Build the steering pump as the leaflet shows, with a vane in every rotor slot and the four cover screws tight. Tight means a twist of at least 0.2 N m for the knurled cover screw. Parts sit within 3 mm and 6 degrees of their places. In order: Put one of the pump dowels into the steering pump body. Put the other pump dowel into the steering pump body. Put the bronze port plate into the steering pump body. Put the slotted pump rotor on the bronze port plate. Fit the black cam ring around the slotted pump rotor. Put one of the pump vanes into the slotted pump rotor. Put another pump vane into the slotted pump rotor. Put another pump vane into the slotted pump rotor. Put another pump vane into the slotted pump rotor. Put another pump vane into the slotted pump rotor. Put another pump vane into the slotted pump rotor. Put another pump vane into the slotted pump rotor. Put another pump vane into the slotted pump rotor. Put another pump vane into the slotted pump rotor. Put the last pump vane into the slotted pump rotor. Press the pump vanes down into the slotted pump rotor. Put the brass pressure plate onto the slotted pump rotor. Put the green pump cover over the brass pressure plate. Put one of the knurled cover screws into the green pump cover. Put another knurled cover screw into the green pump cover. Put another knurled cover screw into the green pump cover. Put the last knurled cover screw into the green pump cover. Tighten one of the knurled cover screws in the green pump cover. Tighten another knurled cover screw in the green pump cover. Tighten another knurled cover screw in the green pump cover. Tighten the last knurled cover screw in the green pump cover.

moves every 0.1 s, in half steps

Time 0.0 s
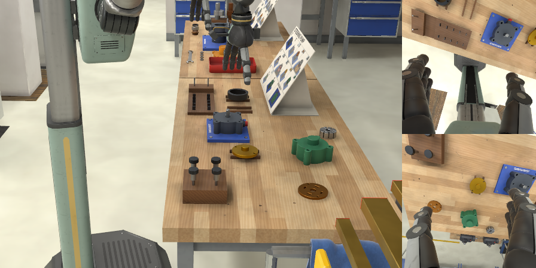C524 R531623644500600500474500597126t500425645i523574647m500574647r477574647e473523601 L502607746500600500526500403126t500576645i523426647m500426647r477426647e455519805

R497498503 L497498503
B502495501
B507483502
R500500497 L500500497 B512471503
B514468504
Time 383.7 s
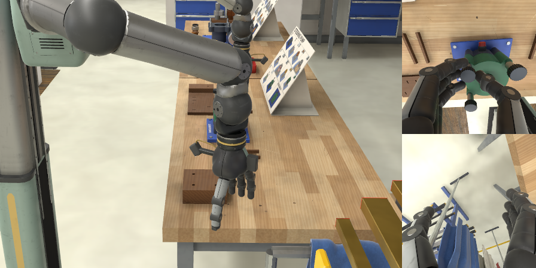C524 R519653502501600503543497590122t500429644i523569647m500569647r477569647e459549469 L536663716499600500487500401022t500519645i523490644m500479647r477488644e474551729

hold
L499498501499494499500t500494498m500507498
L500498500500482497500t500501500m500500501
L501496501501448499500i500499500m500499500r500499500
L501496501500412500500t500501500
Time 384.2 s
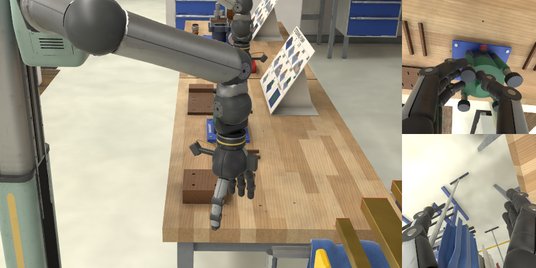C524 R519653502501600503543497590122t500429644i523569647m500569647r477569647e459549469 L537663717500600500514500401025t500521645i523490644m500478648r477488644e474552730

L499498501500394500500i500498500m500499499r500498500
L499498501500390500500t500501499i500497500m500499499r500497500
L496498501500394500500t500505500i500493501m500495500r500494501
L496498501500394500500t500507500i500489502m500495500r500491502
L496498501500392500500t500505500i500490502m500497499r500491502e501512499
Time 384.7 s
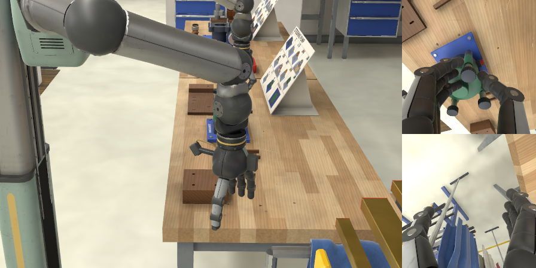C524 R519653502501600503543497590122t500429644i523569647m500569647r477569647e459549469 L537663717500600500592500461034t500525645i523481645m500473647r477480645e472557731

L497500500500392500500i500492501m500500499r500493501
L499500501500392500500r500496501
L499498501500392500500m500501500
L497498500500392500500
L497500500500392500500r500499500
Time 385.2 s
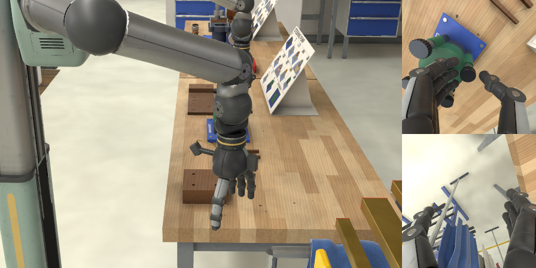C524 R519653502501600503543497590122t500429644i523569647m500569647r477569647e459548469 L537663717500600500581500558035t500527645i523475646m500474647r477475647e471561732

L497500500500392500500e504508496
L497498500500394500500
L499496499500394500500
L497498500500392500500
L496500501500392500500
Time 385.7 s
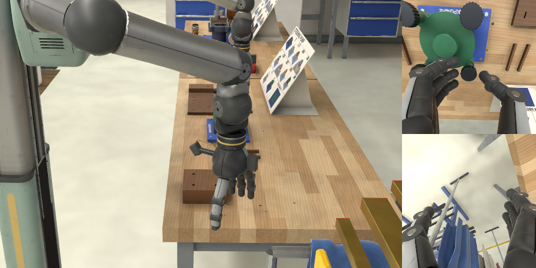C524 R519653502501600503543497590122t500429644i523569647m500569647r477569647e459548469 L537663717500600500492500600035t500527645i523475646m500474647r477474647e470564732

L496500501500392500500
L497498500500394500500
L497498500500392500500
L496498498500394500500e504508496
L496498498500394500500
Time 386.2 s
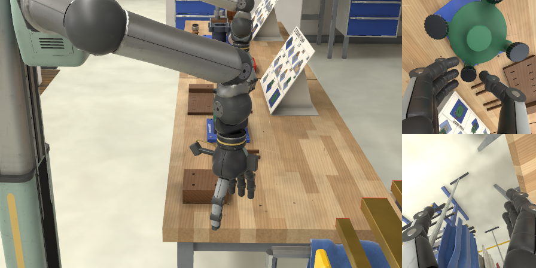C524 R519653502501600503543497590122t500429644i523569647m500569647r477569647e459548469 L536663717500600500411500545035t500527645i523475646m500474647r477474647e469568732

L499498499500394500500e504500496
L499498499500394500500
L499496499500392500500e506506495
L497498500500392500500
L499498499500392500500
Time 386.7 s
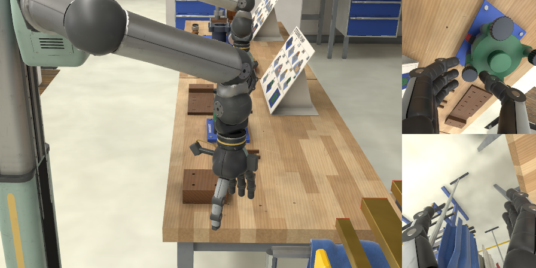C524 R519653502501600503543497590122t500429644i523569647m500569647r477569647e459548469 L537663717500600500415500448035t500527645i523475646m500474647r477474647e469569732

L496500498500400500500
L497500500501438499500
L497500500500480500500
hold
hold
Lt500499500m500502500r500502500
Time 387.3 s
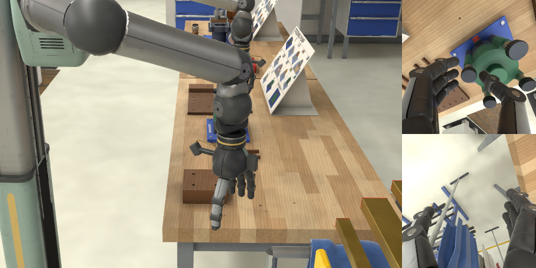C524 R519653502501600503543497590122t500429644i523569647m500569647r477569647e459549469 L536663717500600500440500420035t500527645i523475646m500474647r477474647e468571732

Lt500496500i500504500m500505500r500505500
Li500508500
Lt500496500i500504500m500505500r500505500
Lt500496500i500504500m500505500r500505500
Lt500496500i500504500m500505500r500505500
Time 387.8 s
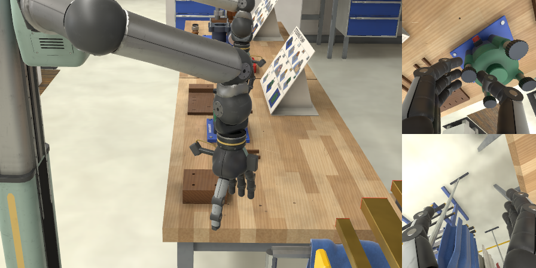C524 R519653502501600503543497590122t500429644i523569647m500569647r477569647e459549469 L536663717500600500440500420025t500522645i523481646m500480647r477481647e468571732

Lt500498500m500500499
L497498500t500489496i500504499m500507498r500505498
Lt500477490i500509496m500514495r500510496
Lt500471485i500512494m500518493r500513494
L499496501501506499500t500475487i500509496r500509496
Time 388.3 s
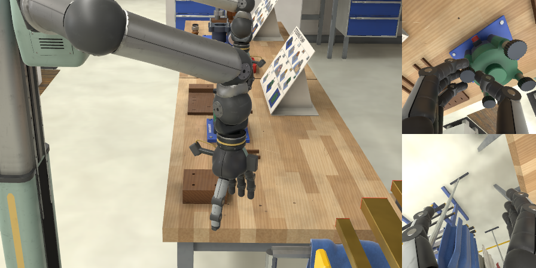C524 R519653502501600503543497590122t500429644i523569647m500569647r477569647e459549469 L536663716500600500440500420021t500517643i523493642m500478647r477494642e468571732

L500496503501544499500t500476489i500505499m500520494r500505499e506490497
L501496504499586499500t500480491i500501501r500501501
L501496504499606499500t500482492i500499501m500520494r500499501
L501496504500608500500t500484493i500498501m500517495r500498501
L503496503500608500500t500486495i500496502m500515496r500497502e512484495
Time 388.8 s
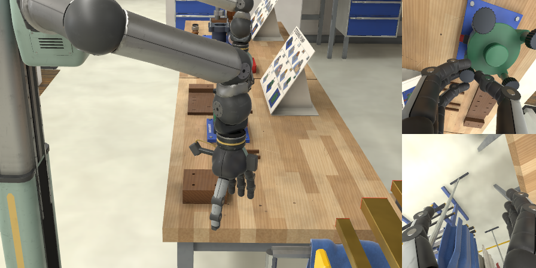C524 R519653502501600503543497590122t500429644i523569647m500569647r477569647e459548469 L536663717500600500400500491021t500517644i523494642m500478647r477495642e468569732

L503496503500610500500t500488496i500496502m500514496r500496502
L503496503500610500500t500489496i500496501m500515495r500496501
L503496503500610500500t500490496i500497501m500512497
L503496500500610500500t500492497i500497501r500497501
L503496500500610500500m500513497e510484493
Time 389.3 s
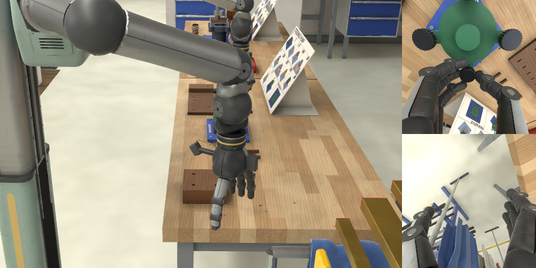C524 R519653502501600503543497590122t500429644i523569647m500569647r477569647e459549470 L536663717500600500434500575022t500518644i523489644m500478647r477491644e469566732

L503496500500608500500m500513496
L501496499500610500500t500490496i500501500m500514496r500501500
L503496497499612499500
L503498497499610499500e507484493
L500496497501608499500
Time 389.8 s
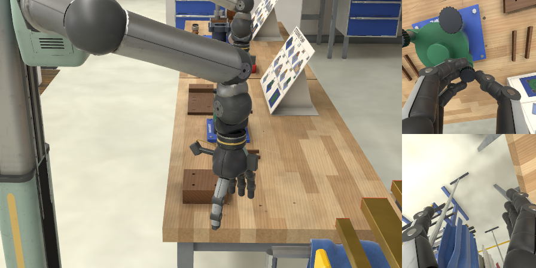C524 R519653502501600503543497590122t500429644i523569647m500569647r477569647e459548469 L537663717500600500539501592022t500518644i523489644m500479647r477491645e470562732

L500496497501608499500t500491497i500499500m500513496r500499500
L500496497500608500500
L500496497500608500500t500492497
L500496497500610500500e513484491
L499496499501608499500
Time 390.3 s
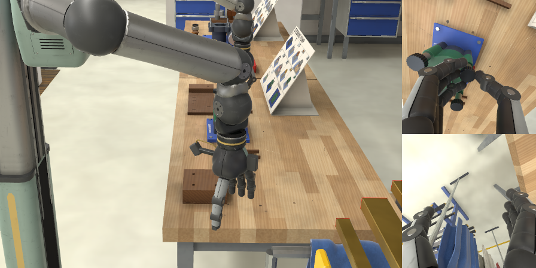C524 R519653502501600503543497590122t500429644i523569647m500569647r477569647e459549469 L537663717499600500599501513022t500519645i523488645m500479647r477490645e472558731

L497496497500608497500
L497496497499608499500e509478492
L499496499500608500500
L499498499500606500500t500490497i500501500m500514496r500501500
L497498500500608500500e507500496
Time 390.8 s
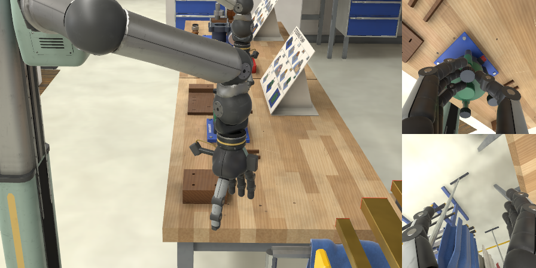C524 R519653502501600503543497590122t500429644i523569647m500569647r477569647e459548469 L537663717500600500563500422022t500518645i523489645m500479648r477490645e474553730

L497498500501610499500
L496498501501610499500t500492497m500512496
L496498501500600500500t500493498i500499501m500511497r500499501
L497498503500562500500t500494498i500498501r500498501
L499498501500522500500t500495498m500510497
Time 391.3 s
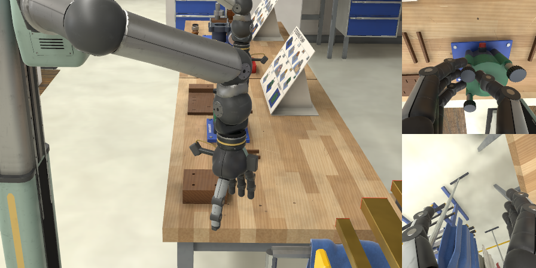C524 R519653502501600503543497590122t500429644i523569647m500569647r477569647e459549469 L536663716500600501488501401023t500519645i523488645m500479648r477489645e474551729

Lt500495498i500498500m500509497r500498500
Lt500496498r500498500
Lt500497499i500499500m500506498r500499500
L497498500500496500500t500499500i500501500m500502500r500501500
L497498500500484500500t500499500i500501500m500499500r500501500
L497498500499448499500t500501500i500499500m500499500r500500501
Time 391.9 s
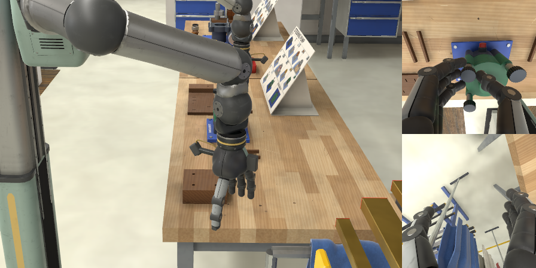C524 R519653502501600503543497590122t500429644i523569647m500569647r477569647e459549469 L536663717500600500490500400024t500521645i523487645m500479648r477488645e474551729

L499498501499412499500m500499500r500499500
L499498501500396500500t500501500i500498500m500499500r500498500
L499500501500394500500t500503500i500497500m500497500r500496500
L499500501500392500500t500506500i500491501m500495500r500490501
L497498500500394500500i500490501m500495499r500489501e504514499
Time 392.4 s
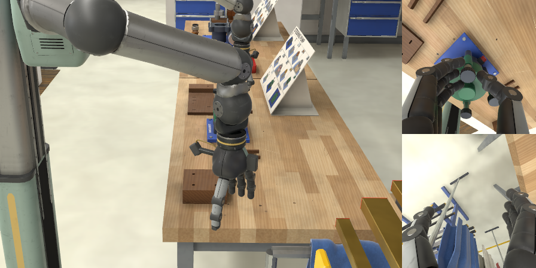C524 R519653502501600503543497590122t500429644i523569647m500569647r477569647e459549469 L537663717500600500576500435031t500524645i523483646m500475648r477484646e472556731

L497498500500394500500m500498499
L496498501500392500500m500501499r500495500
L496498501500392500500
L499498501500392500500
L497498500500394500500i500499500e504510496
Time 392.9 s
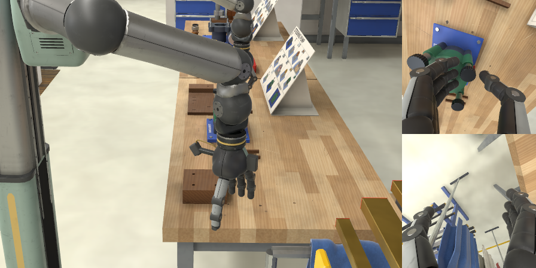C524 R519653502501600503543497590122t500429644i523569647m500569647r477569647e459548469 L537663717500600500595500531036t500527645i523475646m500474647r477475647e471560732

L497498500500394500500
L497498500500392500500
L497500500500392500500
L497500500500394500500
L497500500499394499500
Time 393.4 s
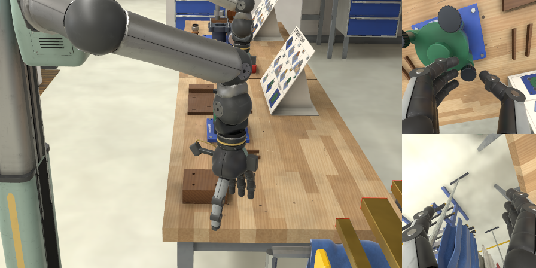C524 R519653502501600503543497590122t500429644i523569647m500569647r477569647e459548469 L537663717500600500523500597036t500527645i523475646m500474647r477475647e470564732

L496498501500392500500e503506497
L496498501500394500500
L497496500500394500500
L496498498500394500500
L496500498500392500500
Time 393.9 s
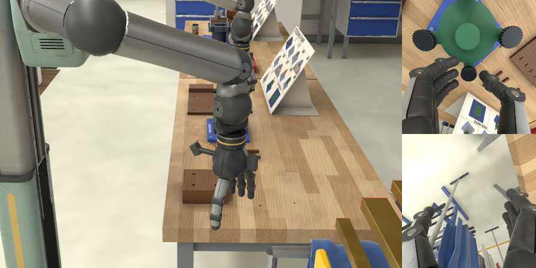C524 R519653502501600503543497590122t500429644i523569647m500569647r477569647e459549469 L536663717500600500429500571036t500527645i523475646m500474647r477475647e469567732

L497498500500394500500
L497498500500392500500
L496498498500392500500e504498496
L497498497500392500500
L499498499499394499500
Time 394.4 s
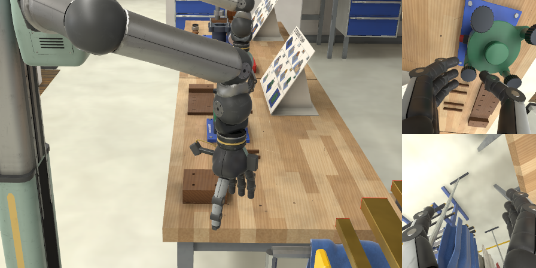C524 R519653502501600503543497590122t500429644i523569647m500569647r477569647e459548469 L536663717500600500403500476036t500527645i523475646m500474647r477475647e469568732

L497500500500394500500e504506496
L497498500500400500500
L499498499501438499500
L497500500500478500500
hold
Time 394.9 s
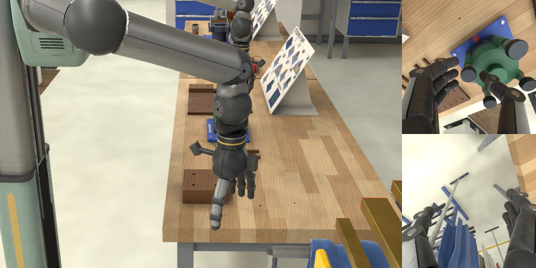C524 R519653502501600503543497590122t500429644i523569647m500569647r477569647e459548469 L536663717500600500440500420036t500527645i523475646m500474647r477475647e468570732

hold
Lt500497499i500501500m500502500r500502500
Lt500494499i500505500m500505500r500505500
Lt500494500i500504500m500505500
Lt500495500i500504500m500505500r500505500
Lt500495500i500504500m500505500r500505500
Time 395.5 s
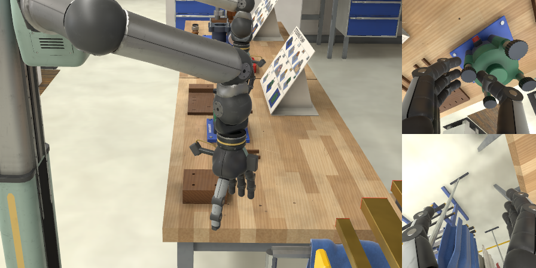C524 R519653502501600503543497590122t500429644i523569647m500569647r477569647e459548469 L536663717500600500440500420026t500522645i523479646m500479647r477480647e468570732

Lt500499500i500504500m500502500
L497498500500508500500i500504500m500500499r500503500
L497498500500546500500t500488496i500504499m500507498r500505499
L496498501500586500500t500476490i500509497m500514496r500510496
L499498501501604499500t500471485i500512495m500518494r500513494
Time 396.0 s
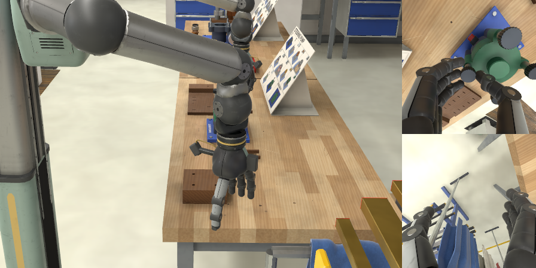C524 R519653502501600503543497590122t500429644i523569647m500569647r477569647e459549469 L536663717500600500416500445022t500519644i523485645m500479647r477487645e468569732

L500496503501608499500t500476488i500508496m500517494r500509496
L503496503499608499500t500479490i500504499m500519494r500504499e510484496
L504496502499608499500t500483493i500499501m500516495r500499501
L504496502500608500500t500485494i500498502m500515496r500497502
L504496502500608500500t500487495i500497501m500514496r500496502
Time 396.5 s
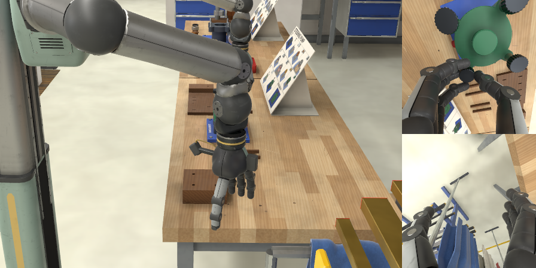C524 R519653502501600503543497590122t500429644i523569647m500569647r477569647e459548470 L536663717500600500410500543021t500517644i523492643m500478647r477494643e469566733

L504496499500608500500t500489496i500497502m500513497
L504496499500608500500t500490496i500496501m500512497r500497501e512482492
L504496499500608500500t500491497m500513497r500497501
L503496497500608500500t500492497m500511497r500497501
L503496497499608499500i500498501m500512497
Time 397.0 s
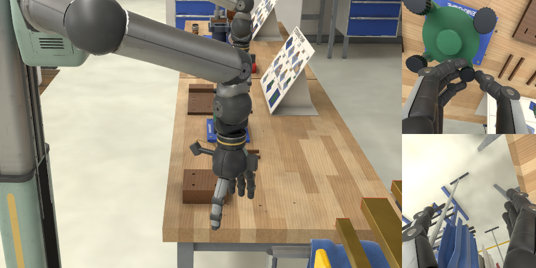C524 R519653502501600503543497590122t500429644i523569647m500569647r477569647e459549470 L536663718500600500480500598022t500518645i523488644m500478647r477490644e470562732

L502496496499610499500t500492497
L502496496501610499500
L502496496501608499500e516482491
L500496497500608500500
L499496496500608500500
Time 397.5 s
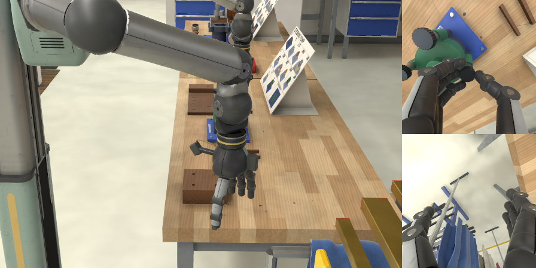C524 R519653502501600503543497590122t500429644i523569647m500569647r477569647e459548469 L537663717500600500580500559022t500518645i523487645m500478647r477489645e472558731

L497496497500610500500
L497496497500608500500
L496496498499608499500
L496496498499610499500t500493498m500511497e509478492
L496496498501608499500i500499500
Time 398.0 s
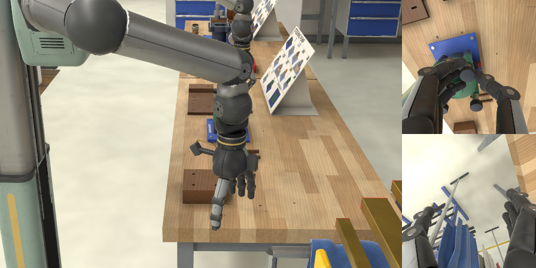C524 R519653502501600503543497590122t500429644i523569647m500569647r477569647e459548469 L537663717500600500596500471022t500518645i523487645m500478647r477489645e473554730

L496496498501608499500
L497496500500608500500r500499500e506500497
L497496500500608500500m500510497
L496496501500608500500t500493498
L496496501500600500500r500499501
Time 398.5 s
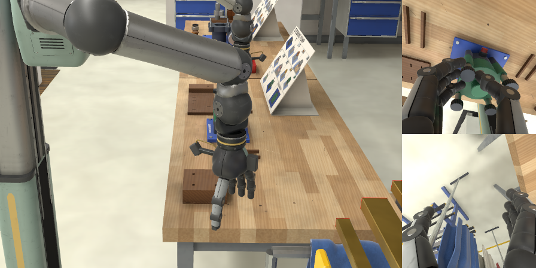C524 R519653502501600503543497590122t500429644i523569647m500569647r477569647e459549469 L537663716500600500514500401023t500519645i523486645m500479648r477488645e474551729

L497496503500562500500
L499496501t500493497i500499500m500509497
hold
Lt500494498m500507498r500499500
Lt500496498m500506498
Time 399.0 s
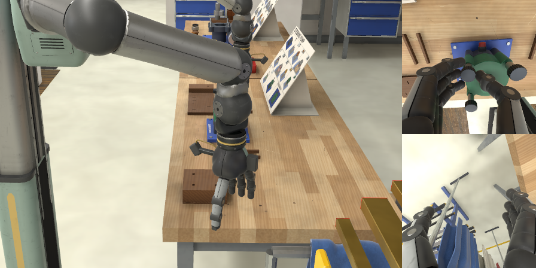C524 R519653502501600503543497590122t500429644i523569647m500569647r477569647e459549469 L536663717500600500486500401023t500520645i523485645m500479647r477487646e474550729

L499496501500496500500t500498500m500502500r500499500
L499496501500486500500t500499500m500499500
L497498500500448500500t500500499
L500498500500412500500t500500499i500499500m500499500r500499500
L500498500500396500500t500501500i500498500m500499500e503514500
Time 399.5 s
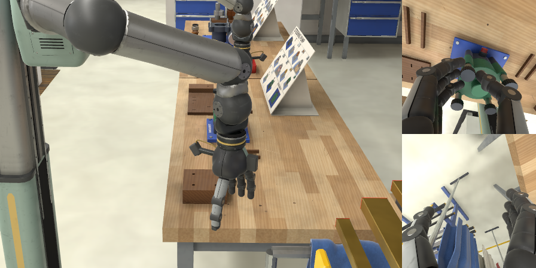C524 R519653502501600503543497590122t500429644i523569647m500569647r477569647e459549469 L537663717500600500533500406026t500521645i523485645m500477648r477486646e474552729

L499500501501392499500t500503500i500496500m500497500r500497500
L497500500501394499500t500507500i500492500m500493499r500491500
L496500501500394500500i500492501r500490501
L499498501499392499500t500504500m500498499
L499498501500392500500m500502500
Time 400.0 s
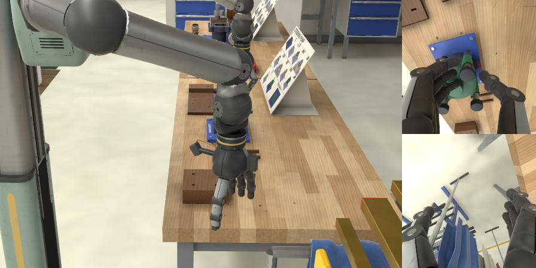C524 R519653502501600503543497590122t500429644i523569647m500569647r477569647e459548469 L537663717500600500598500480038t500527645i523476646m500472647r477476647e472557731

L496498501500392500500m500503500r500498500
L497498500500394500500e500508497
L497498500500392500500
L499498499500392500500i500499500
L496500501500392500500
